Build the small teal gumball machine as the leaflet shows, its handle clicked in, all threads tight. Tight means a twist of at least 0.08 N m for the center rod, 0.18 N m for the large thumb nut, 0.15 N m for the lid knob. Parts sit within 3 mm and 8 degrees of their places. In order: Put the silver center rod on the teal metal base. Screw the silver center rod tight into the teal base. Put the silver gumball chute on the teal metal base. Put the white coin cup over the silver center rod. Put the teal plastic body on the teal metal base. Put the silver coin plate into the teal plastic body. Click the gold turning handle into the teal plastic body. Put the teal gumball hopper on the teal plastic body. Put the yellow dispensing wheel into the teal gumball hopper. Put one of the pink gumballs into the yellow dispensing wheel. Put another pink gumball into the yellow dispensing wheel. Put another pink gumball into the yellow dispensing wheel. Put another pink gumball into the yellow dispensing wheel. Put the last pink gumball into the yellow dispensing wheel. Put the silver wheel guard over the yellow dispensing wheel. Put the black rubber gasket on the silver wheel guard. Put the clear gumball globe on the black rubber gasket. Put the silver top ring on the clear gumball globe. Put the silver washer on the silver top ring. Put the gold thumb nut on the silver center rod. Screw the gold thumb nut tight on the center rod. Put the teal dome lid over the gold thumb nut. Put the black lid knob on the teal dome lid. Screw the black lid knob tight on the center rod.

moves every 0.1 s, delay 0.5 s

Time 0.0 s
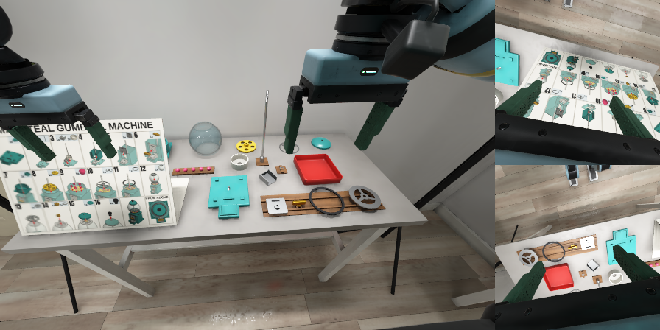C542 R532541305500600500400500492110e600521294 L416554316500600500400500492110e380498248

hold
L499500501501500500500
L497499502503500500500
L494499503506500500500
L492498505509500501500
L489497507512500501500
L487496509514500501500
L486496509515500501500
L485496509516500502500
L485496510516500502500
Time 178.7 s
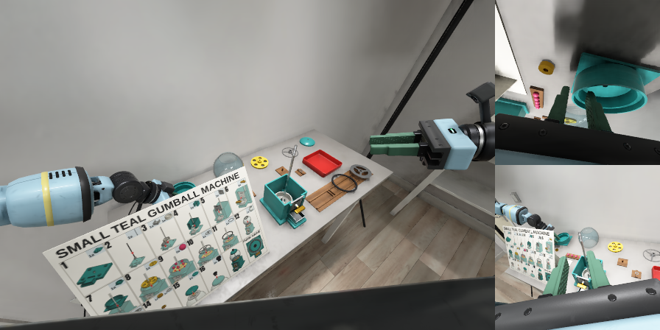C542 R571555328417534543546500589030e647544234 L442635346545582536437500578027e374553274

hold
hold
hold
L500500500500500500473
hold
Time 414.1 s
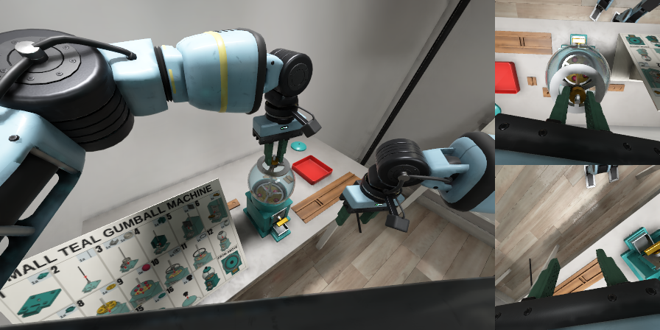C542 R573607310500600500400500493060e638540270 L519575337500600500401500489025e452518298

L500503500499545500500e499506502
L500503500500545500500
L500503500500545500500
L500503500500545501500e500506502
L500503500500545501500
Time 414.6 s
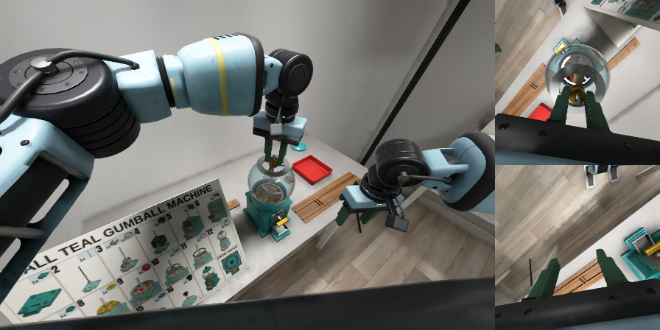C542 R573607309500600500400500493060e638540269 L519575336500600500421500561025e451522300

L500503500500545500500
L500503500500546500500e499505501
L500503499500545500500
L500503499500545500500
L500503500499545500500e500504502
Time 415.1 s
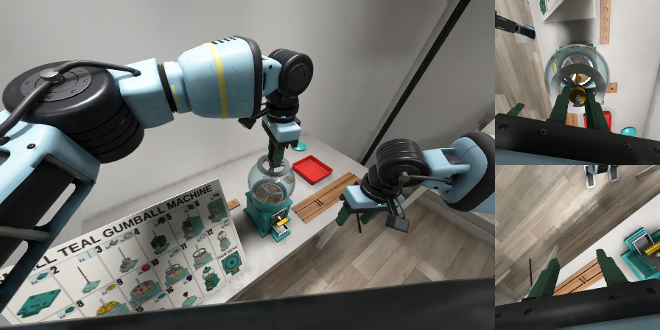C542 R573607309500600500400500493060e638540269 L519575336500600500493500600025e451524300

L500503500499545501500
L500503499500546500500
L500503500500545500500
L500503500500545500500e500503500
L499503499500545500500
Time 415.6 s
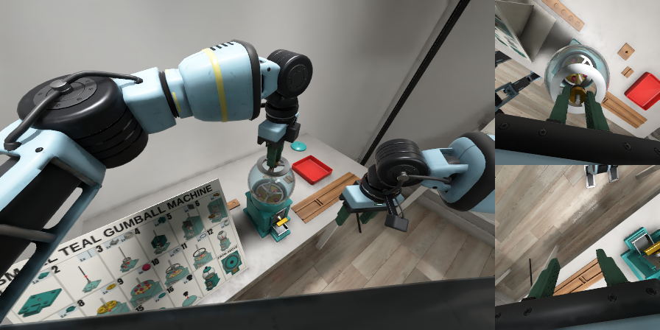C542 R573607309500600500400500493060e638540269 L519575336500600500570500572025e451527301

L499503500500545500500
L500502500499545500500
L500502500500543500500e500503501
L499502500500535500500
L499502500500526500500
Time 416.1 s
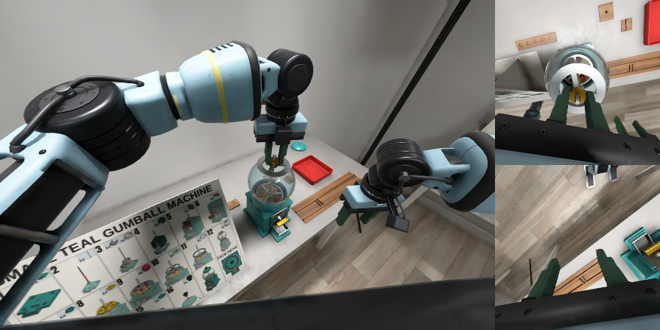C542 R573607309500600500400500493060e638540269 L519575336500600501600500495025e450529302

L500502500500514501500
hold
L499502500500501500500
hold
hold
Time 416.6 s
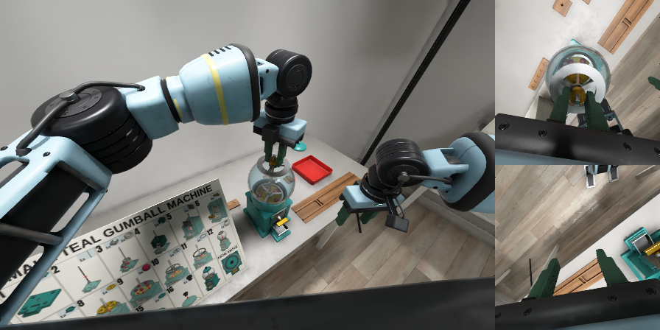C542 R573607309500600500400500493060e638540269 L519575336500600500573500432025e450531302

L500502500500500500514
hold
hold
hold
R500500500500500500504 L500500500500496500500
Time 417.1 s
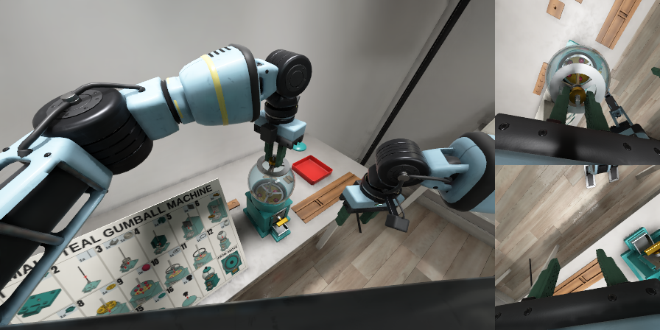C542 R573607309500600500400500493060e638540269 L519575336500600500570500428025e450531302

R498501500501499500500 L500500500500479500500
R494503499502498500500 L500501500500460500500e501495499
R490504499503497501500 L500501500500451500500
R487506499503495501504 L499500500500449500500
R483507499504493501500 L500500500500449500500e500496499
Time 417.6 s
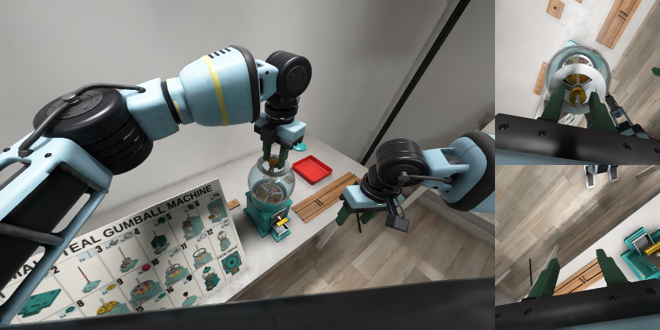C542 R573607309500600500400500493063e638540269 L519576336500600500571500430039e450531302

R480508500506493502503 L500500500500449500500
R479508500507493502500 L500500500500449500500e501494499
R480508499506492502504 L500500500500450500500
R479508499506492502500 L500499500500450500500
R479508500506492502503 L501500500500450500500e501495499
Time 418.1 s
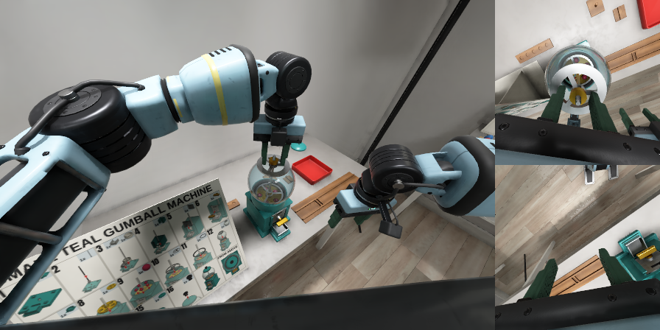C542 R567609309499600505401500485068e636540273 L519576336500600500600500509039e450529302

R480507500506492501500 L500500500500449500500
R481508500506493501500e489501514 L500500500500449500500e500494498
R483507501506494502500 L500499500500449500500
R485508501505495502503 L500500500500449500500
R488510501503496501500 L500502500500449500500e500494498
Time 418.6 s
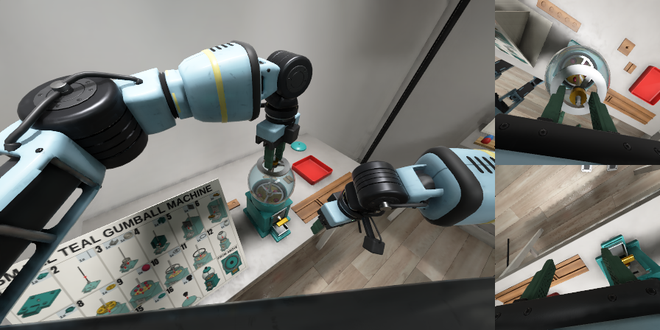C542 R555613308494598517405499470077e631541280 L519575336499600500550500587039e451526301

R490510503502497501500 L500500500500450500500
R491510504502497502500 L500499500500450500500
R491509503503497502500 L500500500500450499500e500493498
R491509503503497501500 L500500500500449500500
R492509504503498501505 L499500500500449500500
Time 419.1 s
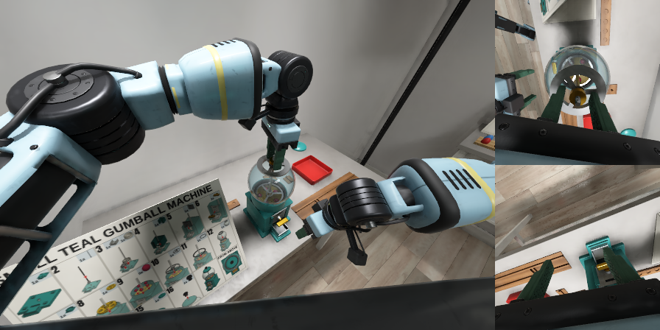C542 R547618309489596525408500460080e626543287 L519576336499600500457500590039e451523300

R492510504502498502500 L500501500500450500500e501493497
R491510504502497502500 L500500501500450500500
R491509503502497501500 L500499500500450500500
R492509503503498501500 L500500500500450500500e502491496
R491509504503498501500 L500500500500449500500
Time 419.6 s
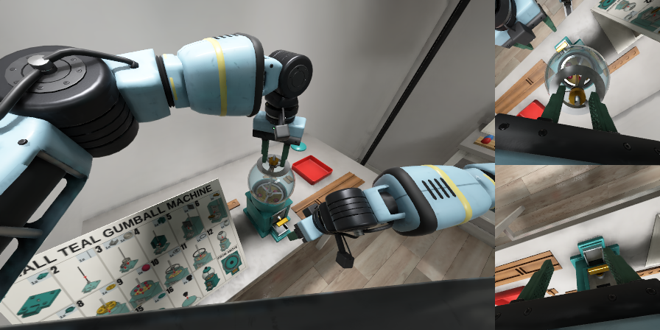C542 R541624311485594530411500455086e623547290 L519576336500600500400500507039e451520299

R492509504502498501500 L501500500500450500500
R492509504502497502503 L501499500500450500500e504491495
R492509503502497502500 L500500500501449500500
R493508503502498501500 L500500500501449500500
R493507502502499501496 L499501500500454500500e504492495
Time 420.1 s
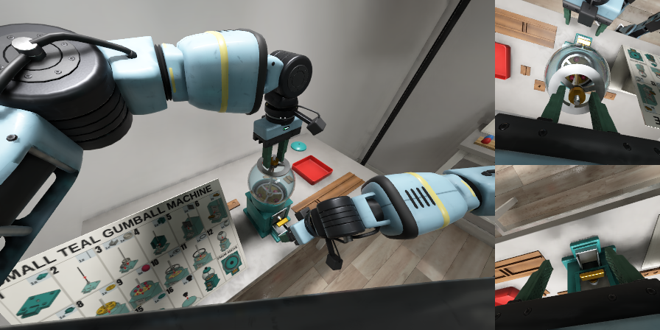C542 R536629313482593533413500451085e619551293 L519575336500600500437500422039e453516297

R495505502502499501500 L500499500500471500500
R497503501 L500499500
hold
L500500501500500500500
hold
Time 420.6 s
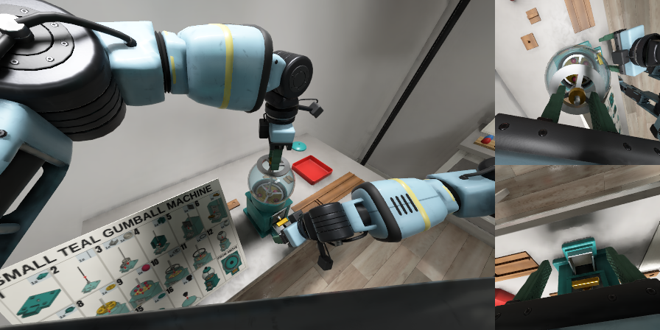C542 R532633315478591536415500448084e616555296 L519575336500600500521500402039e455511295

hold
R500501500 L500500499500500500503
R500503501500500500503 L500500499500500500497
R499504502 L500500500
R499506502500499500494
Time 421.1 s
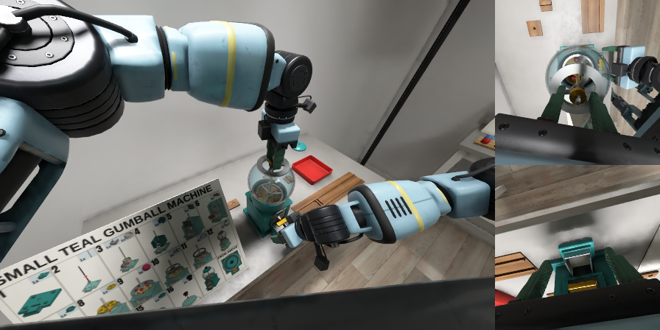C542 R532634315478591536415500447084e616556296 L519575336500600500525500403039e455511294

R499508502
R498509503500500500493 L500500500500500500497
R498509504
R498508504
R499508503
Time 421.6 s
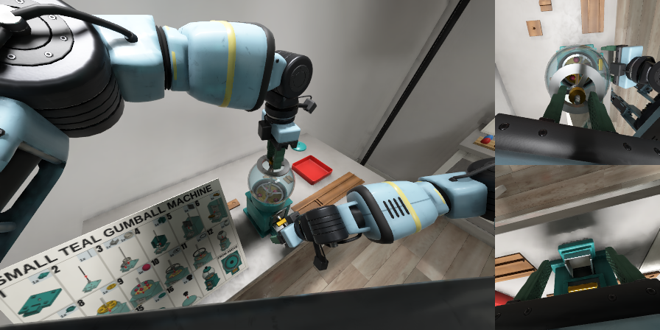C542 R532636316477591536415500447087e615556296 L519575336500600500525500403036e455511294

R499506502
R500504501
R500503501500500500503
Re498498503
R499500500500500500495
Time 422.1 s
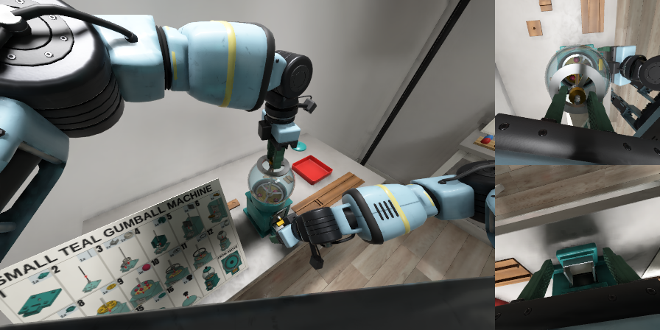C542 R531641318478591536415500447080e614559297 L519575336500600500525500403033e455511294

hold
hold
hold
R501501500500500500474 L500500500500500500480
hold
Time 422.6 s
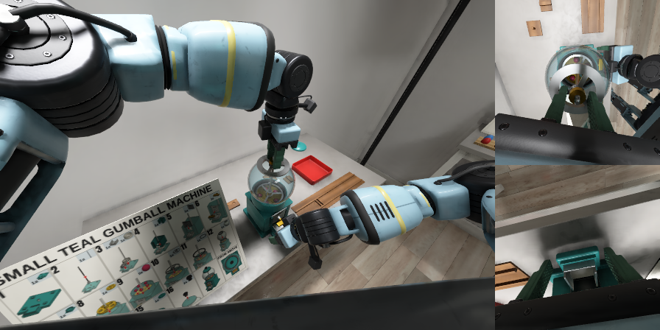C542 R531642318478591536415500447080e613559297 L519575336500600500525500403033e455511294

hold
hold
hold
hold
L501500500500511500500
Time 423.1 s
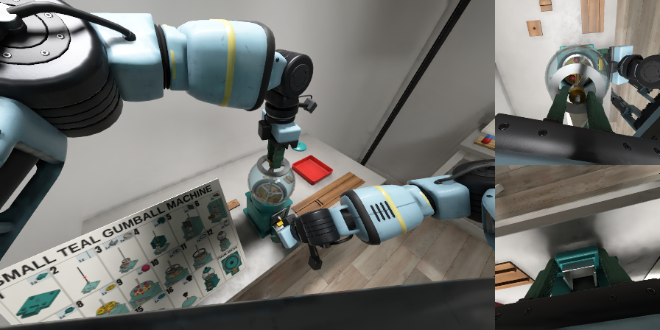C542 R530642318477591536415500447064e613559297 L519575336500600500525500403025e455510294

L501500500500523500500
L500500500500536500500e498505503
L500500500500545500500
L501500500500549500500
L501500500499551500500e498508504
L501500500499550500500
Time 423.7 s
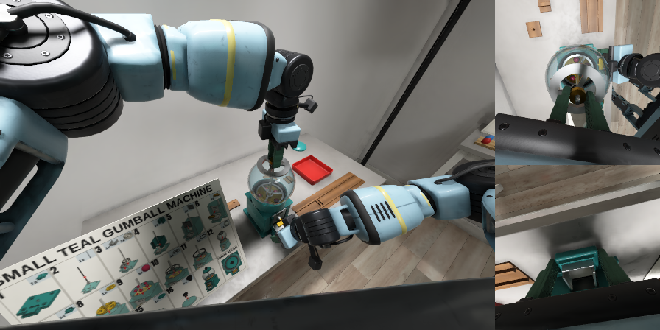C542 R530642318477591536415500447064e613559297 L519575336500600500514500401025e455512295

L501500500500550500500
L501500500500551500500e498508503
L501500500500551500500
L501500500500550500500
L501500500500550500500e499506503
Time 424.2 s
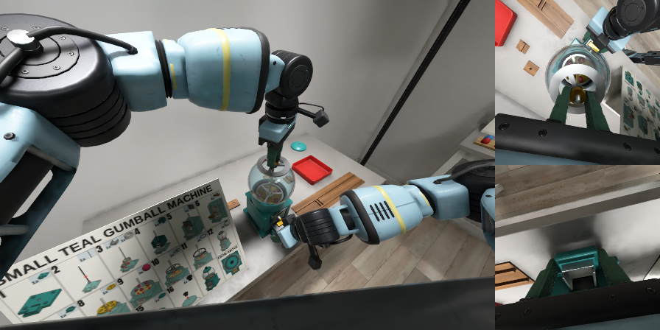C542 R531642318477591536415500447064e613559297 L519575336500600500426500433025e453516297

L501500500500551500500
L501500500500551500500
L500500500500551500500e500505502
L500500500500550500500
L500500500500550500500
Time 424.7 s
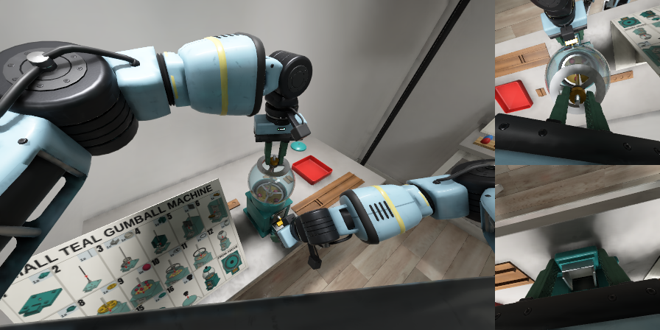C542 R531642318477591536415500447064e613559298 L519575336500600500401500512025e452521299

L500500500500550500500e500505502
L500500500500551501500
L501500500500551501500
L500500500500551500500e500504502
L500500500500550500500
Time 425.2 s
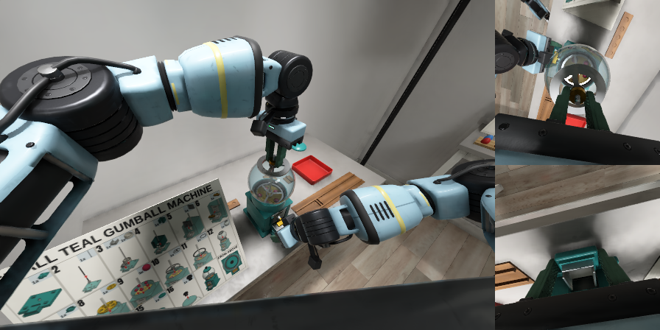C542 R530642318477591536415500447064e613559298 L519576336500600500453500588025e451524300

L500500500500550500500
L500500500500551500500e499503501
L500500500500550500500
L500500500500550500500
L500500500500551500500e500503501
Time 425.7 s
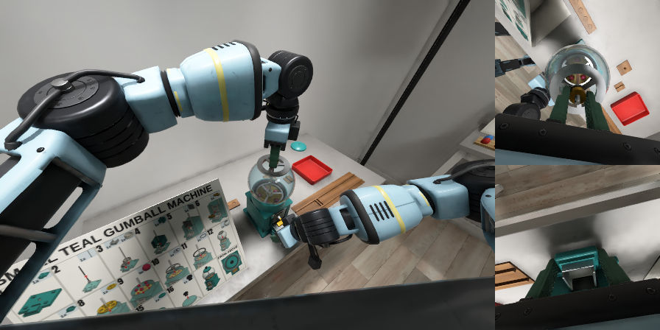C542 R531642318477591536415500447064e613559298 L519575336500600500546500589025e451527301

L500500500500551500500
L500500500500551500500
L500500500500548500500e501503500
L500500500500540500500
L500500500500528500500
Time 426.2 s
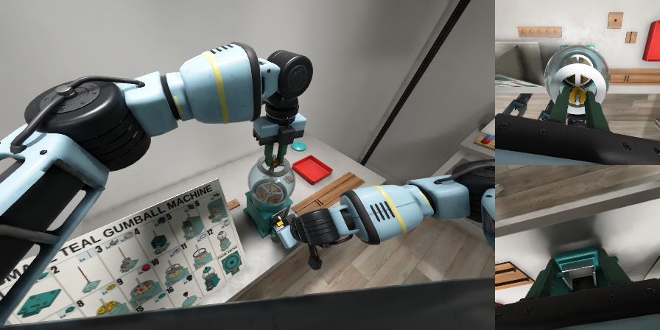C542 R530642318477591536415500447064e613559298 L519575336500600500599500514025e451529302

L500500500500516500500
hold
hold
L501500500500500500514
L501500500500500500512
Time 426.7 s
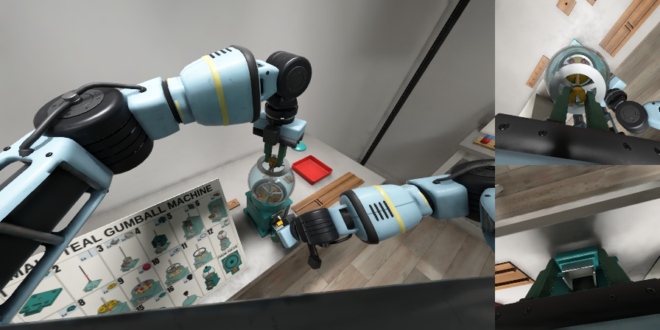C542 R530642318477591536415500447064e613559298 L519576337500600500576500435025e451531302

hold
hold
L500500500500496500500
L500500500500478500500
L500500500500459500500e500495500
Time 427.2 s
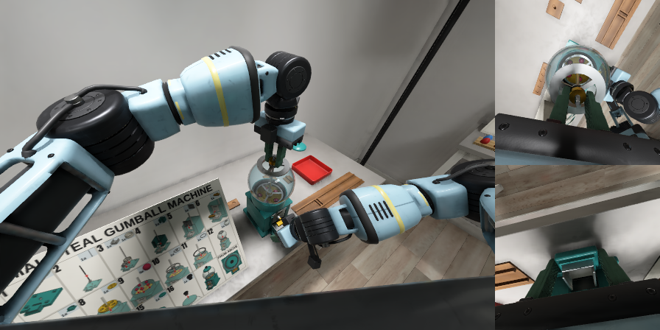C542 R530642318477591536415500447064e613559298 L519576337500600500570500428037e451532302

L500500500500451500500
L500500500500450500500
L501500501500450500500e501494499
L501500500500449500500
L500500500500449500500
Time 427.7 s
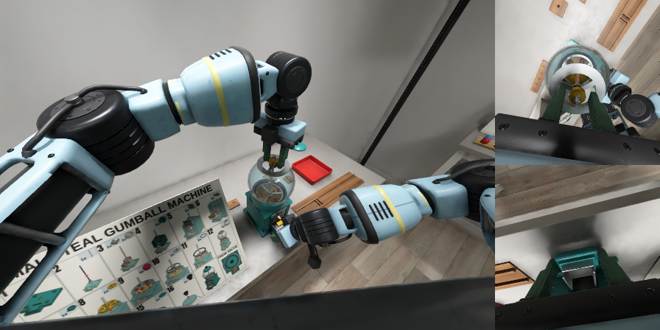C542 R530642318477591536415500447064e613559298 L519576336500600500589500454037e451531302

L500499500500450500500e501495498
L500500500500449500500
L501500500500449500500
L500502500499449500500e501495499
L500500501500450500500
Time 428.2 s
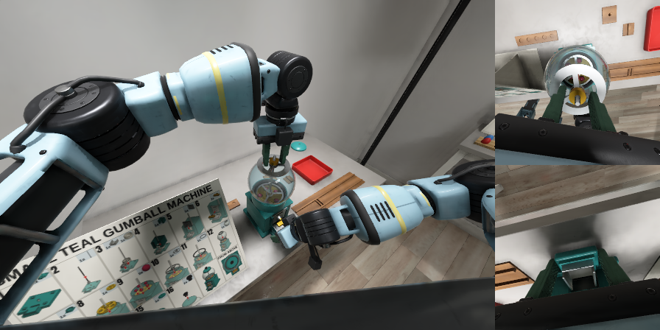C542 R530642318477591536415500447064e613559298 L519576336500600500593500537037e450528301

L500499501500449500500
L501500500500450500500e501494499
L501500500500449500500
L500500500500450500500
L500499500500449500500e500493497
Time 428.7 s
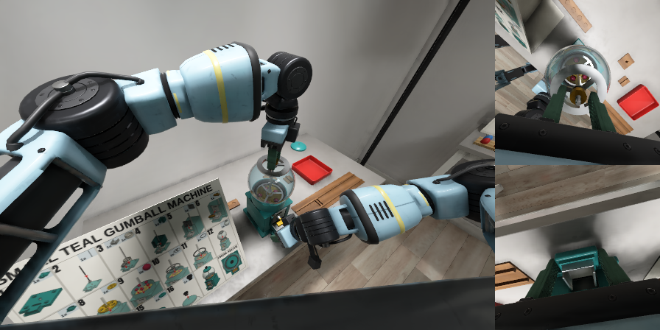C542 R530642318477591536415500447064e613559298 L519576336500600500522500597037e451526301

L500500500500449500500
L501500500500450500500
L500501500500450500500e501493497
L500500500500450500500
L500499500500449500500e502491496
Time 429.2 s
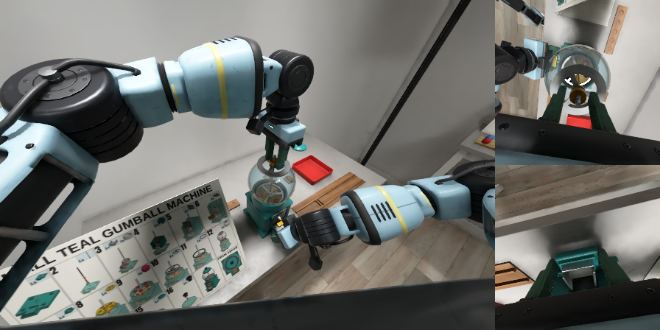C542 R531642318477591536415500447064e613559297 L519575336500600500426500567037e451522300

L500501501500449500500
L501500501500450500500
L501501500500450500500e502491497
L501500500501450500500
L500500500500450500500
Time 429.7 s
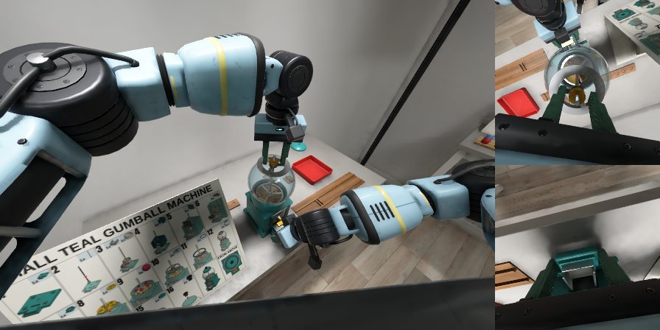C542 R530642318477591536415500447064e613559298 L519576336500600500401500488037e452519298

L500497500500450500500e503490494
L500500500500449500500
L501500500501453500500
L501501500500470500500
hold
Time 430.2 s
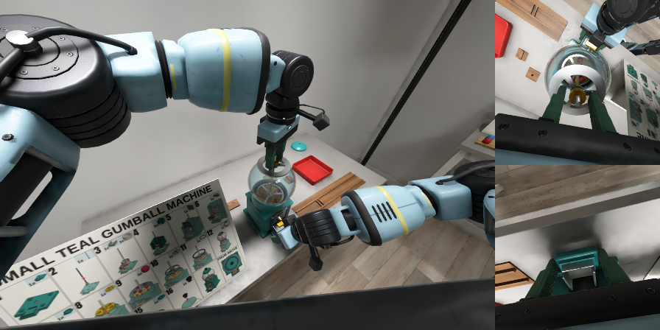C542 R531641317477591536415500447064e613559297 L519575335500600500453500412037e453514296

hold
hold
L500500500500500500476
hold
hold
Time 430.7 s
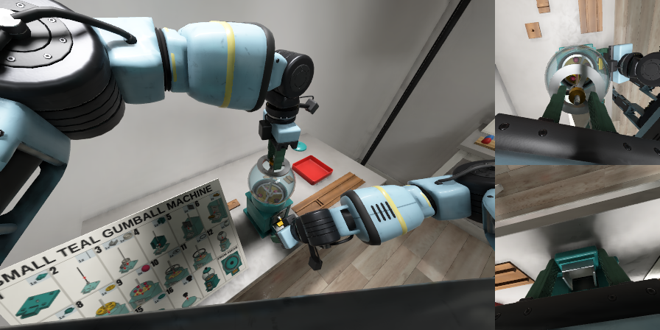C542 R531642317477591536415500447064e613559297 L519575336500600500525500403037e455511294

hold
hold
hold
L501500500500511500500e500499499
L501500500500523500500
